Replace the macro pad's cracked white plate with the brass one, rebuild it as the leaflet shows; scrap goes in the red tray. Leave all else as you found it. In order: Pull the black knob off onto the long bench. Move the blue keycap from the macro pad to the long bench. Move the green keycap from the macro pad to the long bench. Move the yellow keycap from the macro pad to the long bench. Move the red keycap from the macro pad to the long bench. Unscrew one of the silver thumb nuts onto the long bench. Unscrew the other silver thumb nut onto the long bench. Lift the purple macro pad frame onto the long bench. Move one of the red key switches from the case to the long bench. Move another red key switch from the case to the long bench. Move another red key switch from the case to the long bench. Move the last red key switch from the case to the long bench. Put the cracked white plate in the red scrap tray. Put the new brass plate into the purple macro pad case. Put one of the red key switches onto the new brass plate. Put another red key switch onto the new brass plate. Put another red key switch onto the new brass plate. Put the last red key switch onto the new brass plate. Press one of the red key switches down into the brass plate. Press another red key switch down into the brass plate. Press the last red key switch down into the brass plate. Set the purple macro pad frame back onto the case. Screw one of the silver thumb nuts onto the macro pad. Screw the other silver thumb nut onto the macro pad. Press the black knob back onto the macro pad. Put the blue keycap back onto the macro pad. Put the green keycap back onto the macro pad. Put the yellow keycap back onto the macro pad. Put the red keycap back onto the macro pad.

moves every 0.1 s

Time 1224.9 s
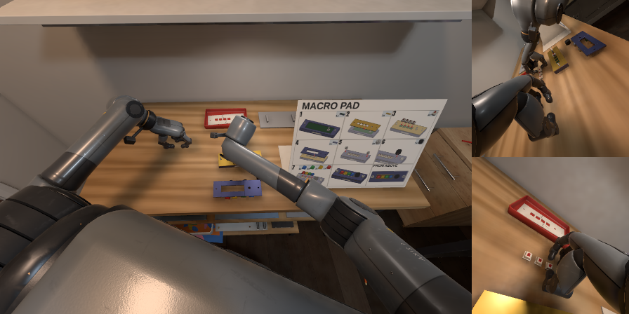C556 R504648375501600509504491600009t517529608i525564609m506544575r487540567e559597279 L447637356496600501403496477010t517472607i526435609m506457574r487460566e393593272 E522556

hold
hold
Rt500504500i499495500
hold
Rt500504500i499495500
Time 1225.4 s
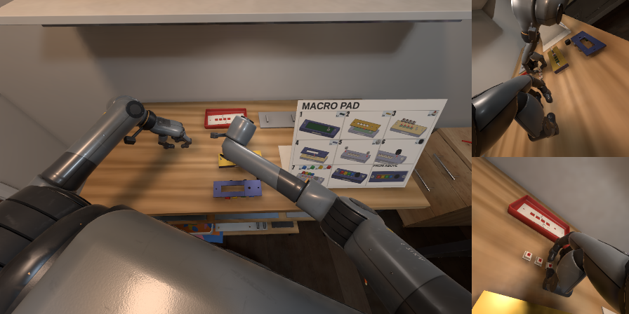C556 R504648376501600509504491600004t517532608i525560609m506544575r487540567e559597279 L447637356496600501403496477010t517472607i526435609m506457574r487460566e393593272 E522556

Ri499495500
Rt500502500i499495500
Rt500502500i499495500
Rt501500499i500498498
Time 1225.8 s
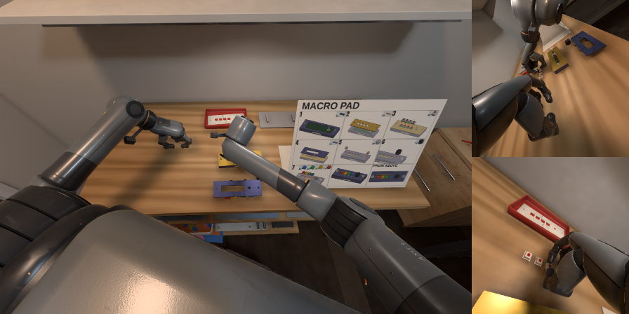C556 R504648376501600509504491600001t517532608i525556610m506544575r487540567e559597279 L447637356496600501403496477010t517472607i526435609m506457574r487460566e393593272 E522556

Rt501502498i500498497m500500497r500500497
hold
Rt500505498i499496499m500500497r500500497
Rm500500497r500500497
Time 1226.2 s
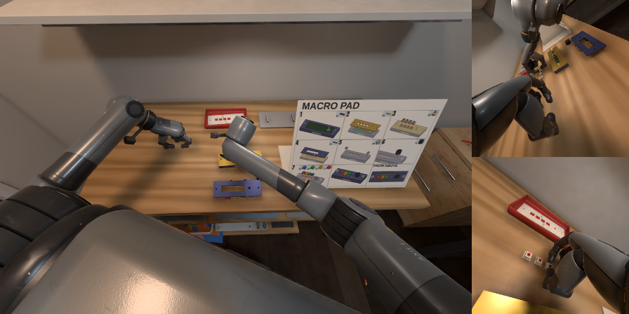C556 R504648376501600509504491600002t517532607i525556609m506544572r487540564e559597279 L447637356496600501403496477010t517472607i526435609m506457574r487460566e393593272 E522556

Rm500500497r500500497
Rm500500497
Rm500500497r500501498
hold
hold
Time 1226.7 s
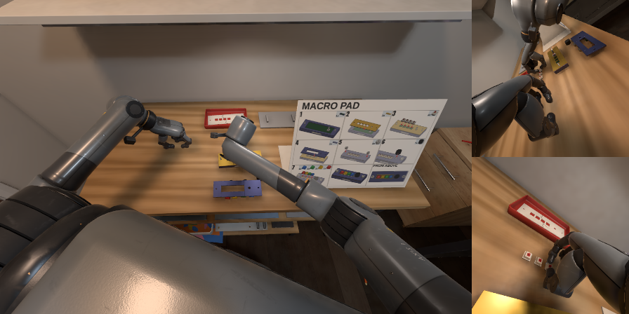C556 R504648376501600509504491600001t517532607i525556609m506544567r487541560e559597279 L447637356496600501403496477010t517472607i526435609m506457574r487460566e393593272 E522556

R501497499
R501493499
R501488499
R501485499
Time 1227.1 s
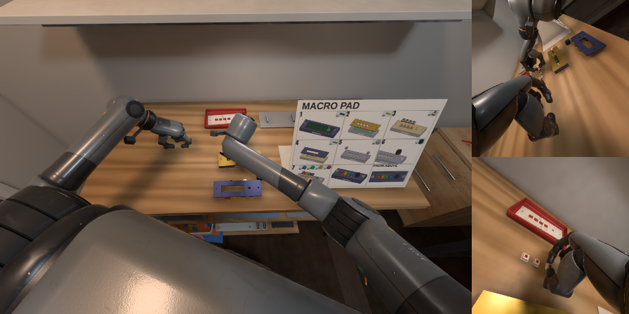C556 R504645375501600509504491600001t517532607i525556610m506544567r487541560e560597279 L447637356496600501403496477010t517472607i526435609m506457574r487460566e393593272 E522556

R501486495
R501488491
R501493486500499500500
R500496483
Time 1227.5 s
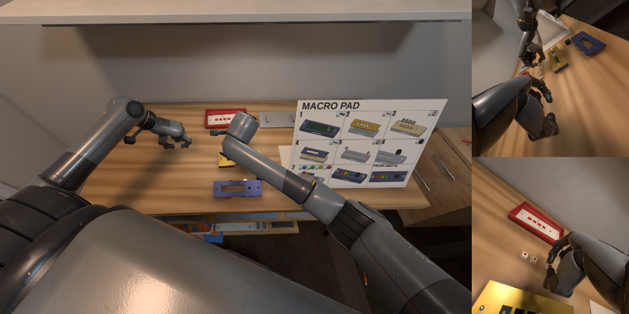C556 R505640371501600509503491600001t517532607i525556610m506544567r487541560e563598277 L447637356496600501403496477010t517472607i526435609m506457574r487460566e393593272 E522556

R499498482
R500498483499499499500
R501499484
R500500483
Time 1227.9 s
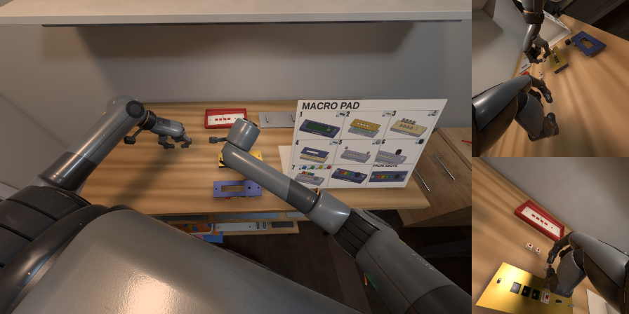C556 R505640363501600509502491600001t517532607i525556610m506544567r487541560e566601274 L447637356496600501403496477010t517472607i526435609m506457574r487460566e393593272 E522556

R500500483
R501501483500500500500e509505492
R501501483e510505492
R501501483
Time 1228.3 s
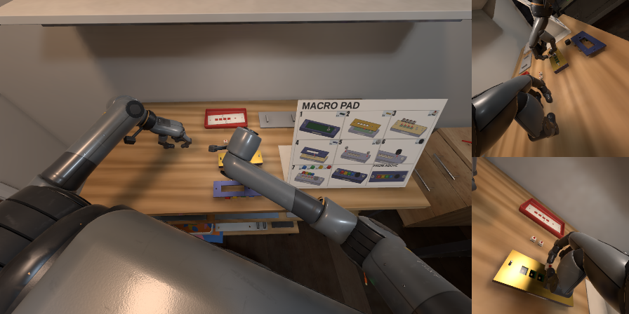C556 R505640356501600509502491600001t517532607i525556610m506544567r487541560e570603270 L447637356496600501403496477010t517472607i526435609m506457574r487460566e393593272 E522556

R500503487
R500506492
R501507496
R501505499
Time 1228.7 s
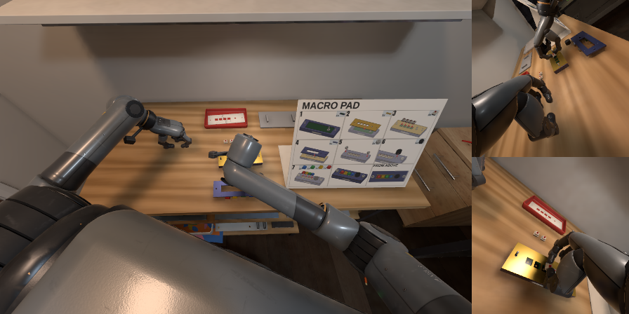C556 R505642353501600509502491600001t517532607i525556610m506544567r487541560e571605267 L447637356496600501403496477010t517472607i526435609m506457574r487460566e393593272 E522556

R500503500
hold
hold
hold
R500500500500500501500
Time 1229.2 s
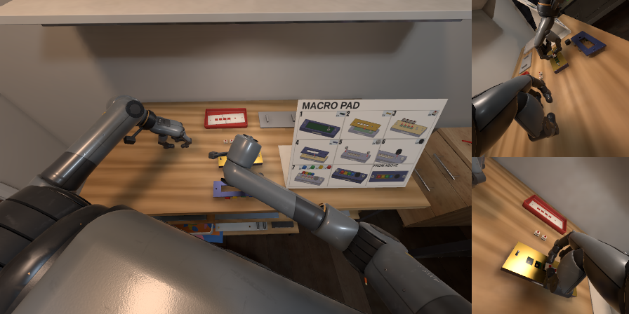C556 R505643353501600509502491600001t517532607i525556610m506544567r487541560e571605267 L447637356496600501403496477010t517472607i526435609m506457574r487460566e393593272 E522556

R499500500500500502500
R499500499501500502500
R499500499501500502500
R500501499
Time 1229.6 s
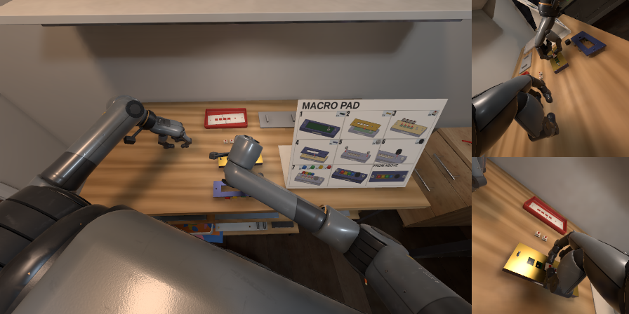C556 R504643353499600510502490600001t517532607i525556610m506544567r487541560e572606266 L447637356496600501403496477010t517472607i526435609m506457574r487460566e393593272 E522556

R500501500
R500501500
R499501500
R500501500
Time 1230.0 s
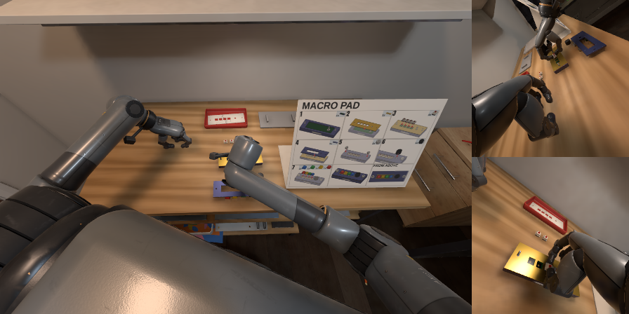C556 R504643353498600510502490600001t517532607i525556610m506544567r487541560e571606266 L447637356496600501403496477010t517472607i526435609m506457574r487460566e393593272 E522556

R500501500
hold
R500501500
R500501499
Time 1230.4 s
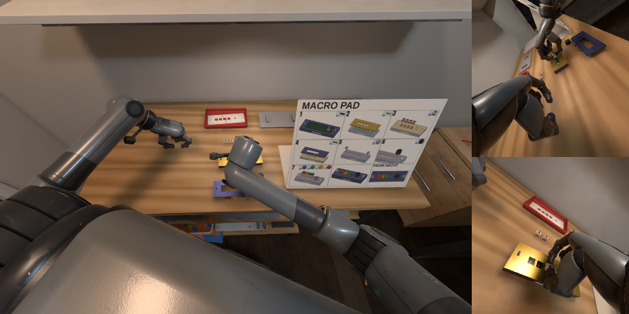C556 R504644353498600510502490600001t517533607i525556610m506544567r487541560e571606266 L447637356496600501403496477010t517472607i526435609m506457574r487460566e393593272 E522556

R500502499
hold
R500501500
hold
R500501500t501503499i500496497
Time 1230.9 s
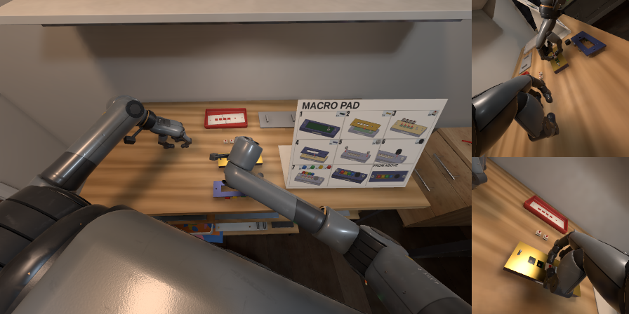C556 R504644353498599510502490599001t517533607i525556610m506544567r487541560e571606266 L447637356496600501403496477010t517472607i526435609m506457574r487460566e393593272 E522556

hold
hold
R500500500
hold
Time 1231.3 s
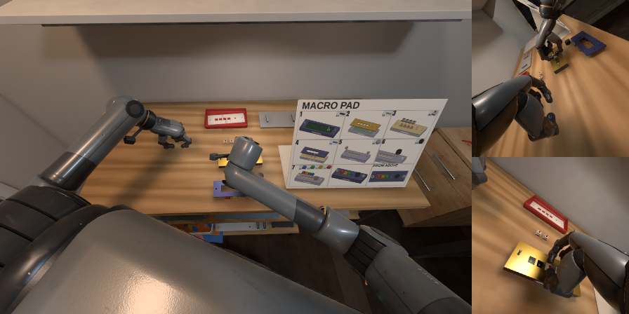C556 R504644353498600510502490600001t517532607i525555609m506544567r487541560e571606266 L447637356496600501403496477010t517472607i526435609m506457574r487460566e393593272 E522556

hold
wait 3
Rt500502500i500498499
Rt501500500i500499500
Rt500499500i500501500
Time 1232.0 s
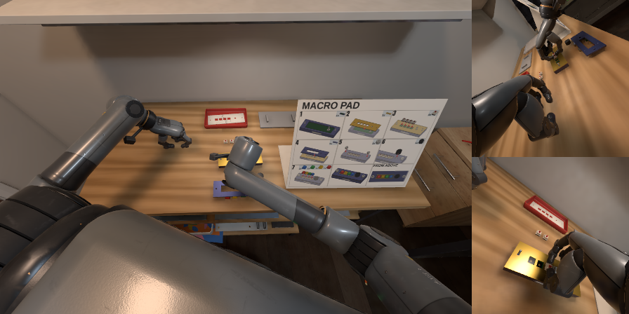C556 R504644353498600510502490600001t517532608i525556609m506544567r487541560e571606266 L447637356496600501403496477010t517472607i526435609m506457574r487460566e393593272 E522556

Rt500498500i500502500
Rt500497500i501503500
Rt500496500i500504500
Rt500496500i501507500m500500503r500499502
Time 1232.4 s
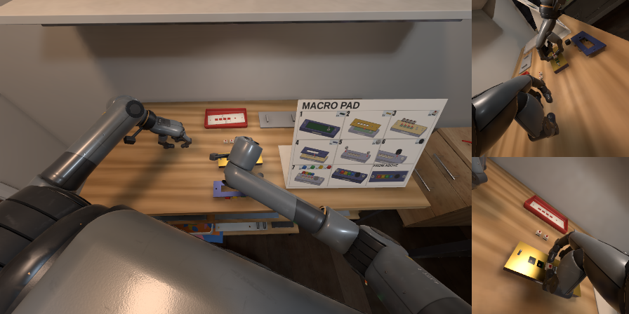C556 R504644353498600510502490600006t517529608i525559609m506544567r487541560e571606266 L447637356496600501403496477010t517472607i526435609m506457574r487460566e393593272 E522556

Rt500499500m500500505r500499504
Rm500500506r500499505
Rm500500505r500500504
Rr500500503
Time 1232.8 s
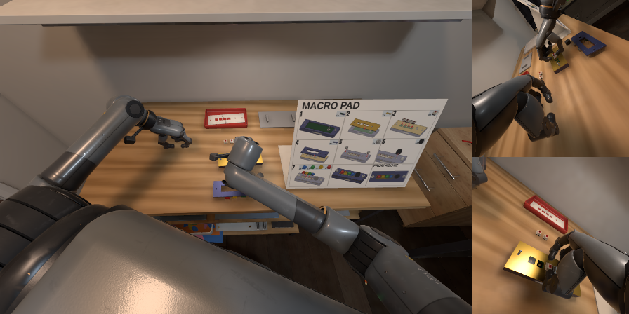C556 R504644353498600510502490600009t517528608i526564609m506544574r487540566e571606266 L447637356496600501403496477010t517472607i526435609m506457574r487460566e393593272 E522556

hold
R500499500
R500498500
hold
hold
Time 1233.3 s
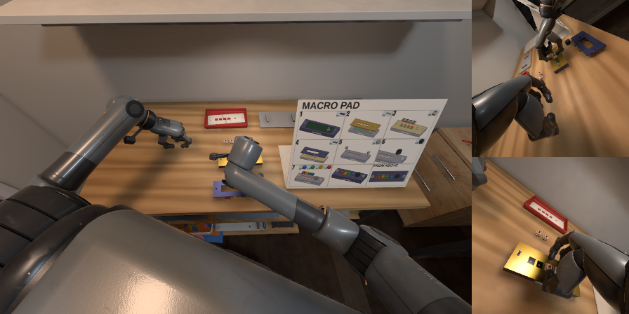C556 R504644353498600510502490600009t517528608i526564609m506544574r487540566e571606266 L447637356496600501403496477010t517472607i526435609m506457574r487460566e393593272 E522556

hold
R500496500
R500491501
R499487504
R498487509500501500500
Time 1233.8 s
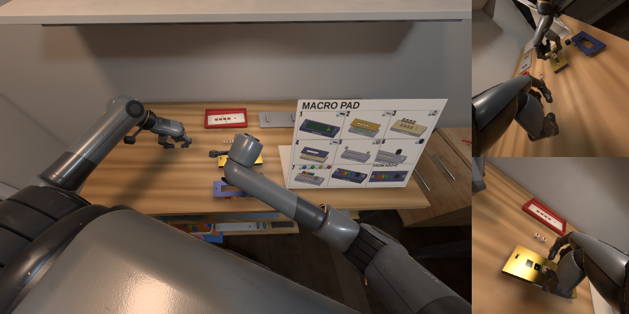C556 R504641353498599510502490599009t517528608i526564609m506544574r487540566e571606267 L447637356496600501403496477010t517472607i526435609m506457574r487460566e393593272 E522556

R496492515500501499500
R495497519499501498500
R495500521
R495500521500502499500
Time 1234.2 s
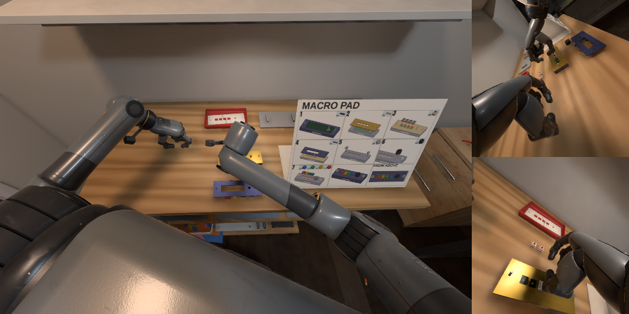C556 R502638361500600509503491600009t517528608i526564609m506544574r487540566e566602272 L447637356496600501403496477010t517472607i526435609m506457574r487460566e393593272 E522556

R496501521
R495502520500501499500
R495504520
R494506519e491486514
